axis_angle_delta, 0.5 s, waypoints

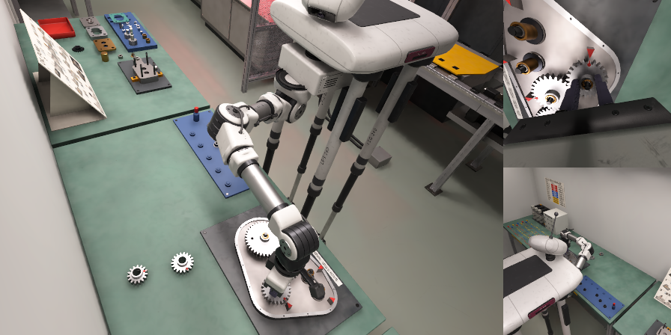R 598 483 49, 0 0 -100, 92 39 0, 29. Base. Camera 922 681 832, -45 -53 -72, -84 53 13

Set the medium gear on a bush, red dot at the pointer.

position: 0.0 0.0 0.3; rotation: 0.01 -0.02 1.00 0.5; gripper: 4.4
base: 0.0 0.0 0.0
